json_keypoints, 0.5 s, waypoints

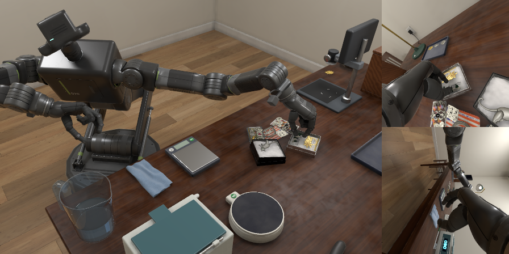R 528 184 98, 38 63 -68, -80 59 11, 40, tips 15 19 124, 24 74 125, 7 74 125, -10 40 66, -21 39 60. L 385 846 42, 1 7 -100, -24 -97 -7, 3, tips 15 -33 124, 16 -60 125, 6 -44 74, -10 -40 66, -22 -39 60. Camera 1295 601 750, -78 -11 -61, -12 99 -1
{"right": {"points": [483.0, 108.2, 179.7, 552.0, 166.1, 95.0, 504.2, 201.4, 101.3], "thumb": [14.7, 19.5, 124.2], "index": [24.0, 74.1, 125.3], "middle": [6.7, 74.4, 125.3], "ring": [-9.9, 40.0, 65.7], "little": [-21.5, 39.0, 59.7]}, "left": {"points": [383.3, 837.4, 161.2, 382.2, 834.4, 40.7, 387.8, 857.0, 42.4], "thumb": [15.0, -33.5, 124.5], "index": [15.6, -60.1, 125.2], "middle": [6.2, -43.6, 74.4], "ring": [-9.8, -40.2, 66.3], "little": [-21.6, -39.5, 59.6]}}

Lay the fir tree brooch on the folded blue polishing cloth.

{"right": {"points": [483.1, 108.0, 179.6, 552.2, 166.0, 94.9, 504.2, 201.4, 101.2], "thumb": [14.8, 19.2, 124.2], "index": [24.0, 73.8, 125.3], "middle": [6.6, 74.9, 125.3], "ring": [-9.9, 39.9, 65.8], "little": [-20.9, 39.1, 59.1]}, "left": {"points": [383.2, 836.9, 151.2, 382.1, 833.5, 30.7, 387.6, 856.6, 32.3], "thumb": [15.3, -32.9, 124.7], "index": [15.3, -60.6, 125.3], "middle": [6.2, -43.5, 74.7], "ring": [-9.8, -40.2, 66.9], "little": [-21.2, -39.0, 60.2]}}
